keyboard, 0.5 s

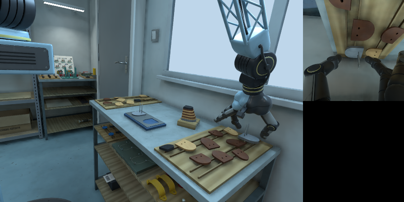R 407 237 576, 34 90 28, -61 -2 79, 68, tips 0 -47 175, 30 125 157, 0 45 178, -30 124 157. Base. Camera 307, 2 25 97, 100 -7 0

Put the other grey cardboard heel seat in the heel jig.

> d2 f3 w1 x1
